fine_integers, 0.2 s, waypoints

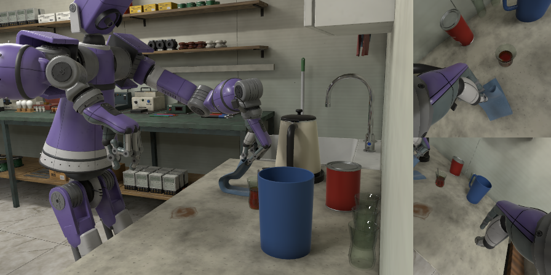R 390 -371 205, 0 0 -100, 98 20 0, 11, tips 15 28 124, 15 65 125, 7 43 74, -10 40 66. L 512 83 105, -49 -2 -87, -87 -2 49, 0, tips 15 -39 125, 17 -52 126, 6 -45 63, -10 -43 55. Camera 888 -1010 415, -42 89 -20, 91 42 -4
38957,-37067,20507,19816,24370,32,1118,1501,2808,12404,1521,6533,12508,654,4318,7424,-993,4048,6574,51205,8272,10470,19574,-19068,-4903,0,1480,-3901,12498,1716,-5226,12593,650,-4505,6258,-989,-4288,5536

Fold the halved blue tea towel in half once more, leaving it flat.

38955,-37070,20503,19817,24376,39,1120,1499,2816,12404,1432,6574,12488,649,4312,7426,-993,4080,6612,51944,8267,8806,19310,-18802,-5289,0,1692,-6376,11465,2105,-2660,11358,651,-4477,6321,-985,-4206,5602
